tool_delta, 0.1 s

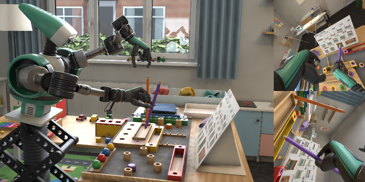R 73 351 1485, 85 35 -40, 49 -26 83, 2, tips 15 34 124, 16 58 125, 7 45 63, -10 43 56, -22 42 51. L 25 168 1548, 0 100 -4, -100 -1 -7, 29, tips 15 -16 124, 15 -77 126, 7 -43 74, -10 -41 66, -21 -40 59. Base. Camera 549, 0 19 98, 100 -1 0

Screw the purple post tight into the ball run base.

R496491491490491491498t502513495i502488495m500500500r500500500l501500500 L531507500501499496501t500500500i500501500m500500500r500500500l500500500 B500500500
